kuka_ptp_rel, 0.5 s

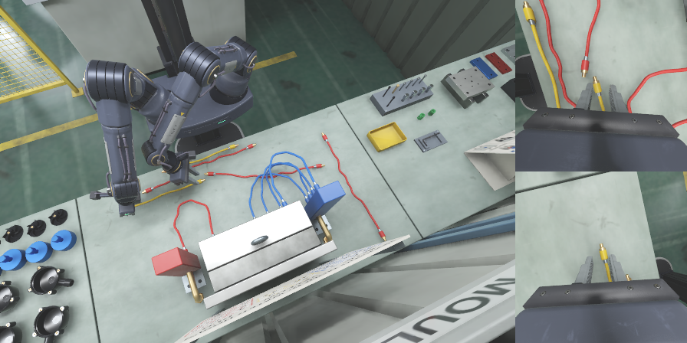R joints -22 44 -52 109 -16 35 95, 396 -397 62, -13 -38 -92, -98 17 7, 30. L joints -51 67 4 81 -40 67 150, 388 -125 62, 19 35 -92, 94 -33 7, 30. Torso joints 511. Base. Camera 819 -55 1019, -35 16 -92, 39 92 1

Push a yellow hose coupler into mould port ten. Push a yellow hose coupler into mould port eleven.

R: PTP_REL {A1 1.00, A2 0.37, A3 -0.40, A4 0.22, A5 1.38, A6 0.19, A7 1.42}
L: PTP_REL {A1 -0.57, A2 0.79, A3 -0.28, A4 -0.62, A5 1.78, A6 0.50, A7 3.15}
